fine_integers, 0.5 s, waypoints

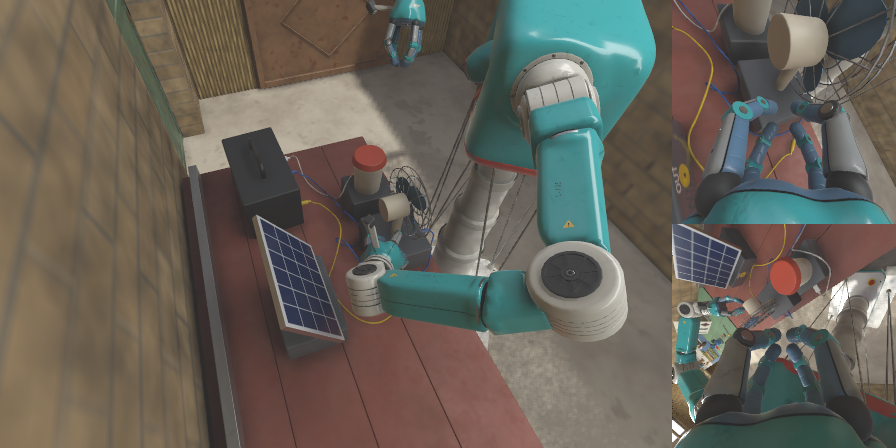R 312 49 387, -5 54 -84, -77 -56 -31, 13, tips 0 -14 123, 13 0 123, 0 13 123, -14 0 123. L 225 415 175, -2 -82 -57, -34 -53 78, 24, tips 0 19 123, 19 0 123, 0 -18 123, -18 0 123. Base. Camera 189 866 848, 20 -56 -80, -95 -32 -1
31180,4907,38729,-23826,10905,3858,1291,0,-1353,12287,1282,0,12297,0,1278,12281,-1365,0,12339,22488,41482,17494,21451,-3921,1764,2409,0,1902,12295,1879,0,12307,0,-1847,12303,-1848,0,12301,0,0,0

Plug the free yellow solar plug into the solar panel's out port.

31184,4906,38749,-23822,10903,3853,1323,0,-1277,12304,1240,0,12253,0,1257,12266,-1353,0,12262,15258,43894,9072,21918,-11689,2014,2429,0,1879,12282,1909,0,12319,0,-1902,12289,-1880,0,12313,3,3,1
